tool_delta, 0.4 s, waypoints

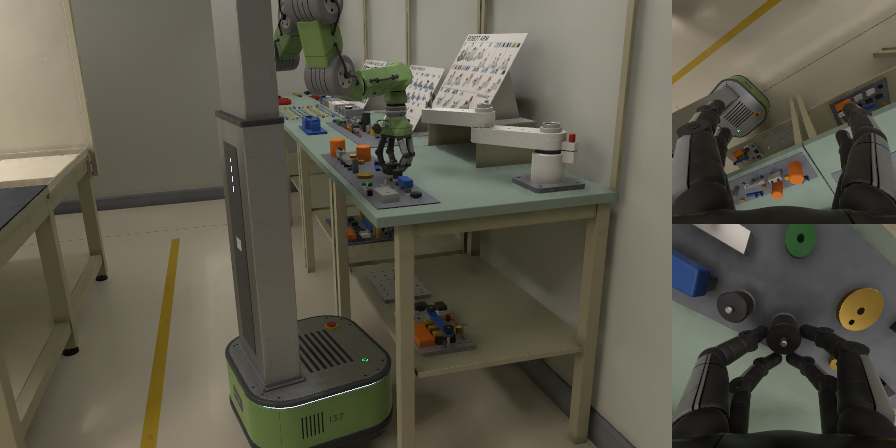R 160 376 1695, 0 100 0, -69 0 72, 34, tips 19 -25 147, 18 25 147, -18 10 147, -18 -10 147. L -336 207 2146, 0 100 0, 33 0 94, 126, tips 18 74 147, 18 -74 147, -18 -74 147, -18 74 147. Base. Camera 1196, -1 30 95, 100 4 0

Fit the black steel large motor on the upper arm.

R500500498500500500481t500504499i500497500m500494499r500507499 L499500500500501500500 B500500500
